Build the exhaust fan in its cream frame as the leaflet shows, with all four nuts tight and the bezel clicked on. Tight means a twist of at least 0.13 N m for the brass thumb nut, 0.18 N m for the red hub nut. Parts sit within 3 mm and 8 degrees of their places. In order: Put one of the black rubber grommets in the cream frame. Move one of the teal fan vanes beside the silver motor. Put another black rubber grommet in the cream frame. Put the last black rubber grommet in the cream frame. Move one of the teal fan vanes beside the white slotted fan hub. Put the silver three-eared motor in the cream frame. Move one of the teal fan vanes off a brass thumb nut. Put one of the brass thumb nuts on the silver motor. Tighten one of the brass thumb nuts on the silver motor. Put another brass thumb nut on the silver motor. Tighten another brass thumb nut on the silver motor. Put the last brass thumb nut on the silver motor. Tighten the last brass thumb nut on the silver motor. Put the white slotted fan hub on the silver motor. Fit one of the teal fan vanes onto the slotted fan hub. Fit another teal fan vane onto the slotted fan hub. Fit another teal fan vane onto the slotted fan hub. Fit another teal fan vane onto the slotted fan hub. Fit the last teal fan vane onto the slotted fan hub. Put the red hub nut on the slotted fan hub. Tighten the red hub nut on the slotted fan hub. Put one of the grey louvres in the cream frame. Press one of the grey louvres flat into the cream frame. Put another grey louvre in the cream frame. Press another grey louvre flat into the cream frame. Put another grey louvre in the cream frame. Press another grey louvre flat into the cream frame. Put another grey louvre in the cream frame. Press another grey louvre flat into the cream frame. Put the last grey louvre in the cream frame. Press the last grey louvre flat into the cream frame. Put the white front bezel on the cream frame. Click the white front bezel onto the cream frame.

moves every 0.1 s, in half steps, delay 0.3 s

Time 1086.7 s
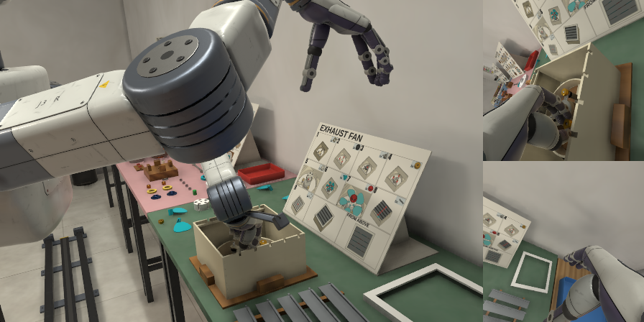C518 R539525422500600500598500519096t515488623i521606624m504606625r487607622l472604602e489517349 L493624465481597516462508408013t515468625i524440625m506442626r490460566l478461560e465555508

L501500502500502500500t501489497i499505499r500500497
L500500500499522498500r500500497l500500498e507466504
L498500501497546495500t502488496r500500497l500500498e506450517
L496500501491580488500t502486496i499505498m499505498r500500497l500500498
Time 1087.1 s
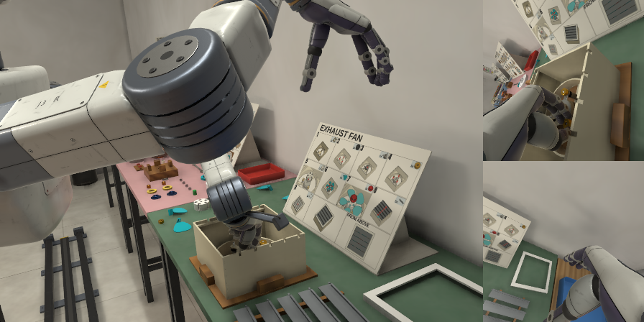C518 R539525421500600500598500519096t515488623i521606624m504606625r487607622l472604602e489517348 L493624465481597516462508408010t515466624i524440625m506441625r490460563l479461556e465555508

L495500503486602487500t502485495i499506498m499506498r500499497l500499498
L495498505482616492500t501485495l500499498
L497500505483618498500i499507498r500499498l500499498
L499500504486620502500r500499498e435442610
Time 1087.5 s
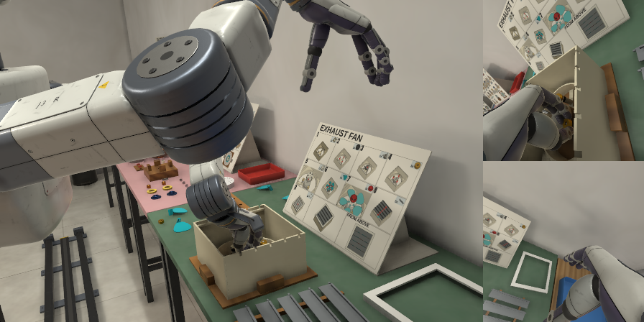C518 R539525421500600500598500519096t515488623i521606624m504606625r487607622l472604602e489517349 L493624465492598517431507428009t516465624i523441625m506442625r490460559l479461554e465548512

L499500502490620503500t499485495l500499499
L499500502494620502500e426466589
L498500501498620501500r499498499l500499499
L498500501501622498500e474442525
